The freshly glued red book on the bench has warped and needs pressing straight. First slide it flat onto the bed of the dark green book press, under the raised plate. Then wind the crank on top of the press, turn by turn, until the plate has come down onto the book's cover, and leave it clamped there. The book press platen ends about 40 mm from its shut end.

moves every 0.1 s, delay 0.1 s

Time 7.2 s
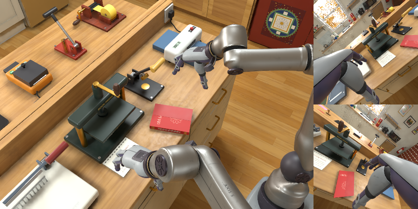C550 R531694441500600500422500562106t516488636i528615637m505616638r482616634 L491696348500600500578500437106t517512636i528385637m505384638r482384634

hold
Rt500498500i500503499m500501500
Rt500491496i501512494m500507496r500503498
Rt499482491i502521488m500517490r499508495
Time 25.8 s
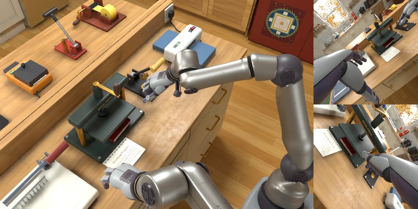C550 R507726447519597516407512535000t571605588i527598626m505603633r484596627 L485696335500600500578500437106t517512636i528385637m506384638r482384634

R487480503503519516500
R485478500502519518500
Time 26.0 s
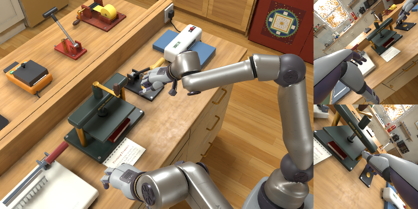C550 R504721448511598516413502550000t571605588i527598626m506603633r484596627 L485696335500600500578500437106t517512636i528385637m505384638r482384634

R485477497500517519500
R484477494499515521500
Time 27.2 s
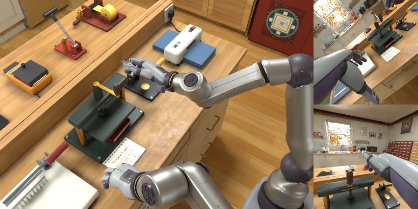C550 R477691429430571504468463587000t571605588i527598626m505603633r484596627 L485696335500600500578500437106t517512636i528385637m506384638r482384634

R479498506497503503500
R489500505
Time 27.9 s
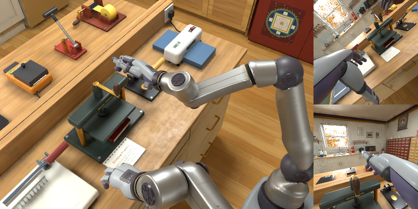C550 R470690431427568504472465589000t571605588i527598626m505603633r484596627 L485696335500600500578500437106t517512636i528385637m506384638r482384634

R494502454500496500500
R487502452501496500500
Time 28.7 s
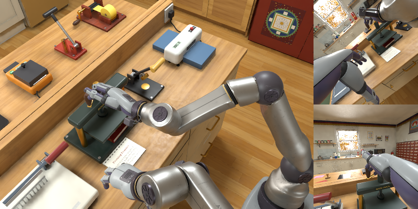C550 R449692399423564498463457582000t571605588i527598626m505602633r484596627 L485696335500600500578500437106t517512636i528385637m505384638r482384634

R451503521505496508500
R456504531504498508500m500501501
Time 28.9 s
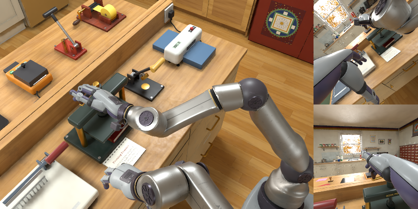C550 R438692399420560498462452579000t571605588i527598626m506601632r484596627 L485696335500600500578500437106t517512636i528385637m506384638r482384634

R465502541504499507500m500502501
R472502548503500506500
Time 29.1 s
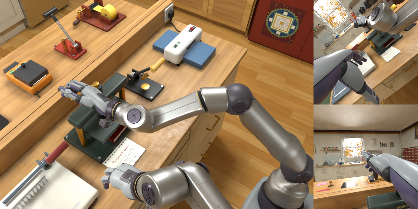C550 R428693405417556499463447577000t571605588i527598626m506601633r484596627 L485696335500600500578500437106t517512636i528385637m505384638r482384634

R484501554502502505500
R495501555501504504500
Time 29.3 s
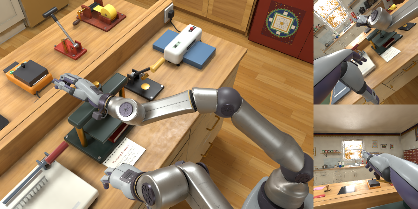C550 R421694415415553500465444575000t571605588i527598626m505602633r484596627 L485696335500600500578500437106t517512636i528385637m505384638r482384634

R507500556500505502500r500501500
R517499551499505499500
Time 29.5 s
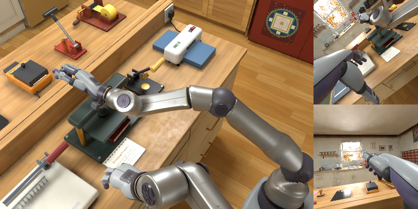C550 R420694427414550503469442575000t571605588i527598626m505603633r484596627 L485696335500600500578500437106t517512636i528385637m506384638r482384634

R529497545498506497500
R538499537497506495500r500502500
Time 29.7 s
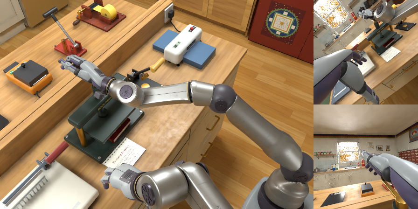C550 R423693438414551506471443577000t571605588i527598626m505603633r484595627 L485696335500600500578500437106t517512636i528385637m506384638r482384634

R546499527495506494500
R550497514494505494500
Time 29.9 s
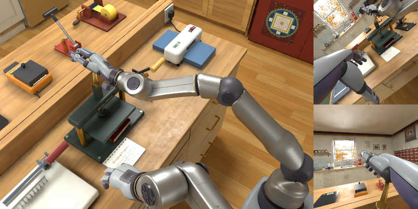C550 R431693447416554509473445579000t571605588i527598626m505603633r484596627 L485696335500600500578500437106t517512636i528385637m506384638r482384634

R552496500493505493500
R551497489493504493500
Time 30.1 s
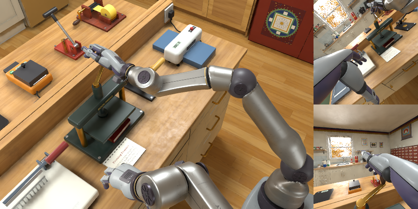C550 R442693450419558510474450583000t571605588i527598626m505603633r484598627 L485696335500600500578500437106t517512636i528385637m506384638r482384634

R546497475493502493500r500499500
R541497466494501494500
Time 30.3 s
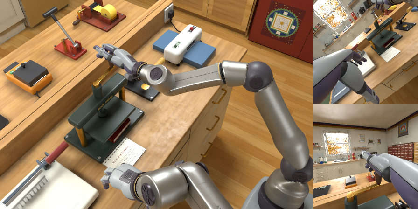C550 R454692448422562509475456586000t571605588i527598626m505603633r484598627 L485696335500600500578500437106t517512636i528385637m505384638r482384634

R531498456495500495500r500498500
R522499452496499496500
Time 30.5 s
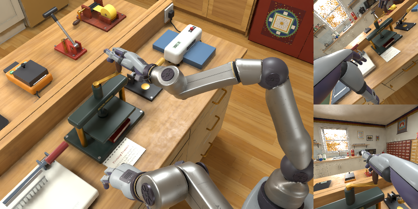C550 R463692441424565507474461588000t571605588i527598626m506603633r484598627 L485696335500600500578500437106t517512636i528385637m506384638r482384634

R510499448497497497500
R499499446499496498500r500498500
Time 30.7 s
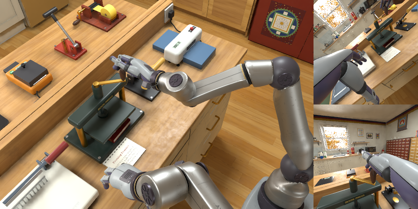C550 R469691431426567504473464589000t571605588i527598626m505603633r484597627 L485696335500600500578500437106t517512636i528385637m505384638r482384634

R487500447501495499500
R477501450502494501500
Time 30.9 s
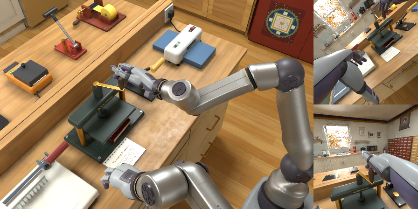C550 R469691419426568502470465589000t571605588i527598626m505604634r484596627 L485696335500600500578500437106t517512636i528385637m505384638r482384634

R466502458503494503500m500495499
R458502466504494504500m500492499
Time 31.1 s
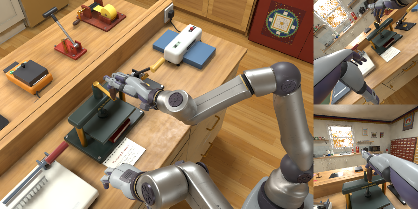C550 R464691409426567500466464587000t571605588i527598626m506609634r484596627 L485696335500600500578500437106t517512636i528385637m505384638r482384634

R451503478505494505500m500492499r500501500
R447503491506494507500
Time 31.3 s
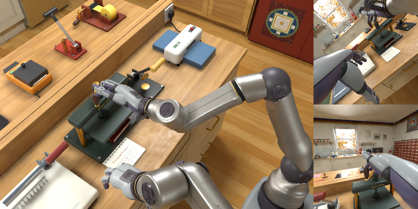C550 R455692401424566498464460584000t571605588i527598626m506604633r484596627 L485696335500600500578500437106t517512636i528385637m506384638r482384634

R447504507506495508500
R451504519505497508500m500501501
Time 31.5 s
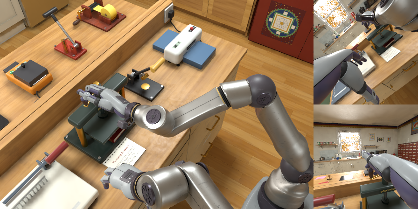C550 R444692398422562498462455581000t571605588i527598626m506599632r484596627 L485696335500600500578500437106t517512636i528385637m505384638r482384634

R456503531505498508500m500503501
R463502539504499508500
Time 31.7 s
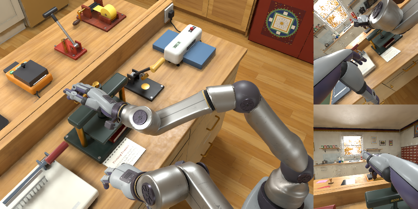C550 R433693402419558498462450578000t571605588i527598626m505599632r484596627 L485696335500600500578500437106t517512636i528385637m505384638r482384634

R473502547503500507500m500502500
R482502552502502505500
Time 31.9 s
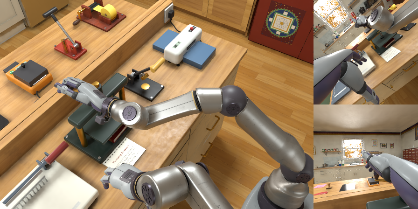C550 R424693410416554499464445576000t571605588i527598626m506601633r484596627 L485696335500600500578500437106t517512636i528385637m505384638r482384634

R494501556501503503500m500501500
R505500554501504502500
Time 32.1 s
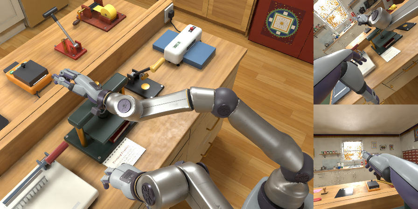C550 R420694421414551501467443575000t571605588i527598626m506602633r484596627 L485696335500600500578500437106t517512636i528385637m506384638r482384634

R518499551499505500500
R528499546498506497500
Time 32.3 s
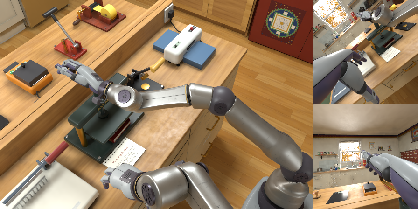C550 R421694433414550504470442576000t571605588i527598626m505602633r484596627 L485696335500600500578500437106t517512636i528385637m505384638r482384634

R538498537496506495500
R544499528495506494500
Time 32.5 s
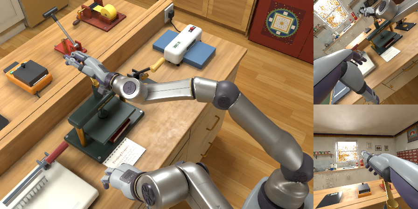C550 R427693443415552508472443578000t571605588i527598626m506603633r484596627 L485696335500600500578500437106t517512636i528385637m506384638r482384634

R550497514494506494500
R552497502493505493500
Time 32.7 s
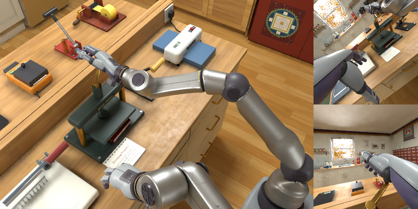C550 R436693449417556509474447581000t571605588i527598626m506603633r484597627 L485696335500600500578500437106t517512636i528385637m506384638r482384634

R551496488493504493500
R548497477493503493500
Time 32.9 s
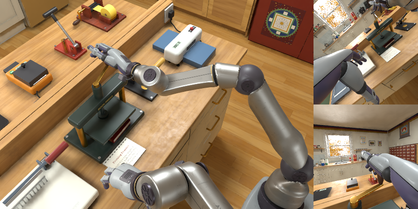C550 R448692450420560510475453585000t571605588i527598626m506603633r484597627 L485696335500600500578500437106t517512636i528385637m505384638r482384634

R540498466494501494500
R533498457495500495500
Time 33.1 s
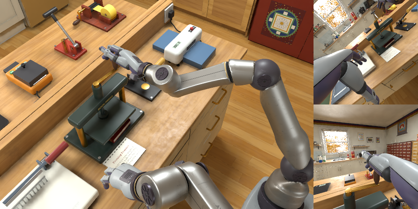C550 R459692446423563508475458587000t571605588i527598626m506603633r484597627 L485696335500600500578500437106t517512636i528385637m506384638r482384634

R522498450496498496500r500499499
R511499447497497497500r500498499
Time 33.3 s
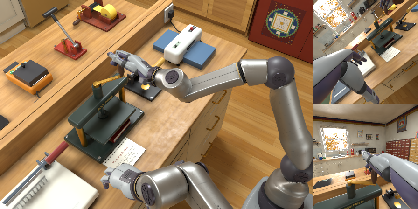C550 R466692437425566506474462589000t571605588i527598626m506603633r484597627 L485696335500600500578500437106t517512636i528385637m506384638r482384634

R499500446499496498500
R489500447500495499500
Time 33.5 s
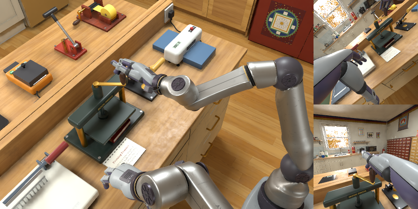C550 R469691425426567503472465589000t571605588i527598626m505603633r484597627 L485696335500600500578500437106t517512636i528385637m505384638r482384634

R482500456501495500500r500500501
R480500466502496501500m500495500
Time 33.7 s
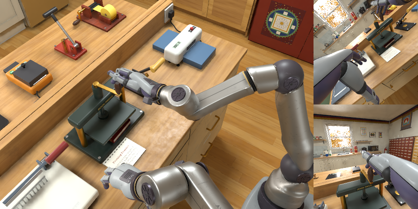C550 R467691414427568500468465588000t571605588i527598626m506607633r484596626 L485696335500600500578500437106t517512636i528385637m506384638r482384634

R487501480m500492500
Rm500492500
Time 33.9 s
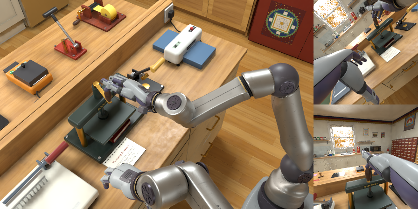C550 R463691406426567499466463587000t571605588i527599626m505607633r484596627 L485696335500600500578500437106t517512636i528385637m505384638r482384634

hold
Ri500499500m500495499
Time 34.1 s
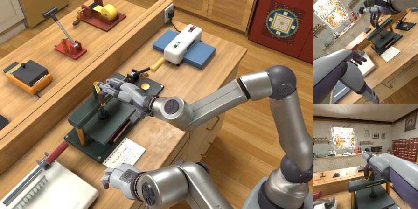C550 R462691405426567499466463586000t571605588i527599626m506604633r484596627 L485696335500600500578500437106t517512636i528385637m505384638r482384634

hold
R494500496501499501500
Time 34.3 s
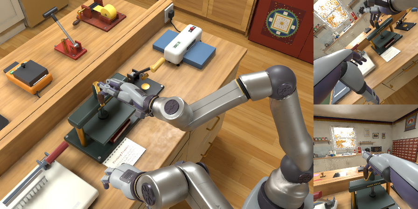C550 R462691405426567499466463586000t571605588i527598626m505601633r484596627 L485696335500600500578500437106t517512636i528385637m506384638r482384634

R481501488502497502500m500499500
R467502483503495504500m500500501
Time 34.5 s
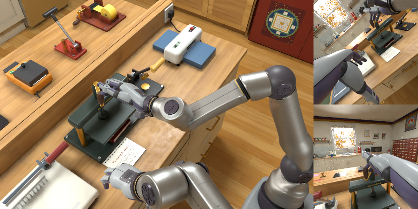C550 R461692404426567499465462586000t571605588i527598626m505600632r484596627 L485696335500600500578500437106t517512636i528385637m506384638r482384634

R455503486505495505500m500501501
R449503496506495507500m500503501
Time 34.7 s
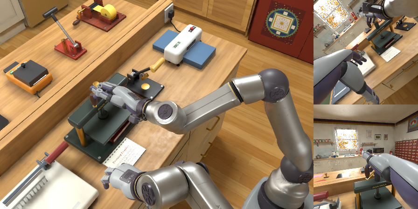C550 R454692400424565498463460584000t571605588i527598626m506599633r484596627 L485696335500600500578500437106t517512636i528385637m505384638r482384634

R448504507506495508500
R452503520505497508500m500503500
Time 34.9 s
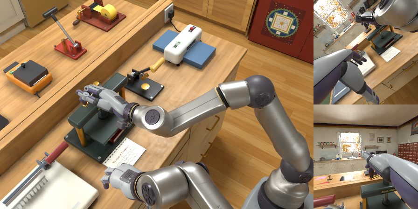C550 R443692398421562498462454580000t571605588i527598626m505599633r484596627 L485696335500600500578500437106t517512636i528385637m506384638r482384634

R457502531504498508500m500502500
R465502541504499507500
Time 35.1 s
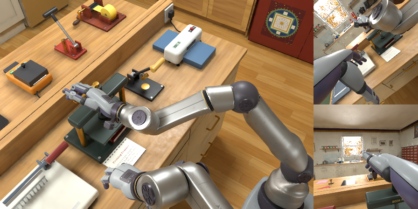C550 R432693402418558498462449577000t571605588i527598626m505602633r484595627 L485696335500600500578500437106t517512636i528385637m506384638r482384634

R474502548503501506500r500501500
R485501552502502505500
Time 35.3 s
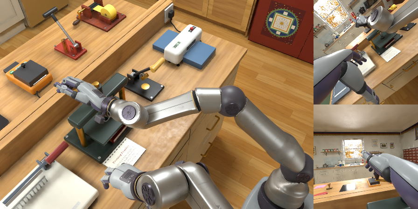C550 R424694411416554499464445575000t571605588i527598626m506602633r484595627 L485696335500600500578500437106t517512636i528385637m505384638r482384634

R496500555501503503500
R508500554500505501500
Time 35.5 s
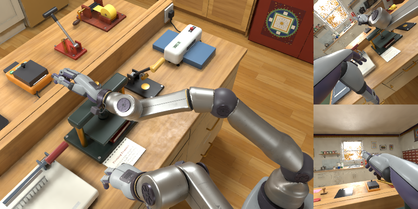C550 R420694422414551501467443575000t571605588i527598626m506603633r484596627 L485696335500600500578500437106t517512636i528385637m506384638r482384634

R519499549499506499500r500502500
R529498543498506498500
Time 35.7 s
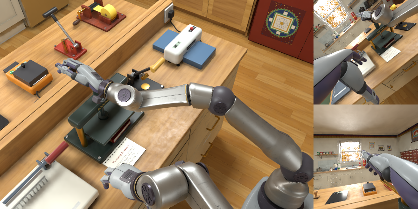C550 R421694434414551504470442576000t571605588i527598626m506603633r484596627 L485696335500600500578500437106t517512636i528385637m506384638r482384634

R539499536496506496500
R547498526495506494500
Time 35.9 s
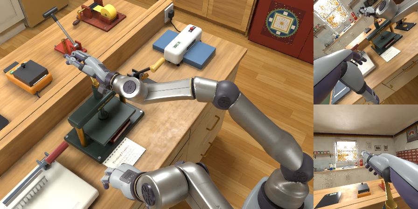C550 R427693443415552508473444578000t571605588i527598626m505603633r484596627 L485696335500600500578500437106t517512636i528385637m505384638r482384634

R550497512494505493500
R552497499493504493500r500500499
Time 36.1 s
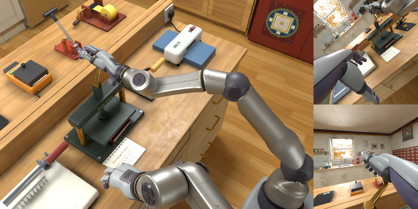C550 R437693450417556510474448581000t571605588i527598626m506603633r484597627 L485696335500600500578500437106t517512636i528385637m505384638r482384634

R551497487493504493500r500499499
R546497475493503493500
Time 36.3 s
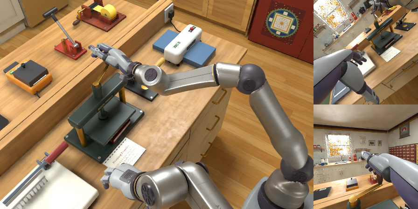C550 R449693450420560509475453585000t571605588i527598626m506603633r484598627 L485696335500600500578500437106t517512636i528385637m505384638r482384634

R539497464494501494500r500498500
R531498456495499495500
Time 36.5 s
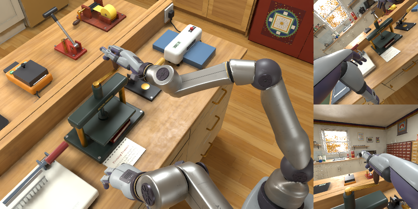C550 R459692445423564508475459588000t571605588i527598626m505603633r484598627 L485696335500600500578500437106t517512636i528385637m506384638r482384634

R521498450496498496500r500498500
R510499447497497497500
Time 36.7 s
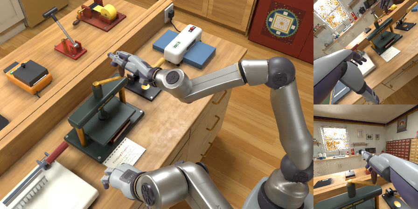C550 R467691436425566505473463589000t571605588i527598626m506603633r484597627 L485696335500600500578500437106t517512636i528385637m506384638r482384634

R498500446499496498500
R486500448501495499500r500498501
